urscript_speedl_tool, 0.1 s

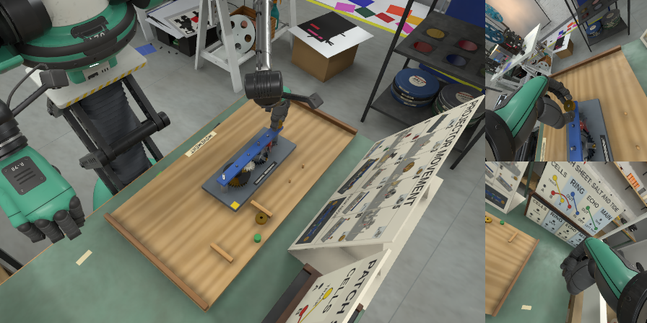R -243 461 243, 0 100 0, 71 0 -70, 0, tips 21 44 80, 17 48 124, 6 44 75, -10 40 66, -22 38 59. L 95 624 615, 0 100 0, -33 0 -94, 22, tips 15 -26 124, 24 -63 125, 6 -63 125, -10 -40 66, -21 -39 60. Base. Camera 724, 1 79 61, 100 -1 0

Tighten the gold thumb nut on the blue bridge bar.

speedl(in_tool([0.000, 0.000, 0.000, 0.00, 0.00, 0.00]), a=5) # right
rq_move(255) # right
set_thumb([0.000, 0.000, 0.000]) # right
set_index([0.000, 0.000, 0.000]) # right
set_middle([0.000, 0.000, 0.000]) # right
set_ring([0.000, 0.000, 0.000]) # right
set_little([0.000, 0.000, 0.000]) # right
speedl(in_tool([0.002, -0.003, -0.002, 0.00, -0.02, 1.96]), a=5) # left
rq_move(242) # left
set_thumb([0.007, -0.046, -0.016]) # left
set_index([-0.003, 0.021, -0.006]) # left
set_middle([-0.005, 0.021, -0.008]) # left
set_ring([0.000, 0.000, 0.000]) # left
set_little([0.000, 0.000, 0.000]) # left
set_base([0.000, 0.000, 0.00])
